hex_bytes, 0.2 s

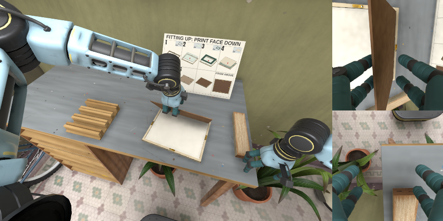R 335 518 180, 0 100 0, -97 0 25, 80, tips 19 -48 131, 19 48 131, -19 48 131, -19 -48 131. L 35 409 385, 15 92 35, 35 -38 85, 28, tips 19 23 131, 19 -22 131, -19 -22 131, -19 21 131. Base. Head 14 49. Camera 1433, 0 75 66, 100 0 0

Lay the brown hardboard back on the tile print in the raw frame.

8008008008008008004988008008008008008008008008008008008007FF6928CC8008008005288008EA8008006F98018007068018008FB801800800800800800
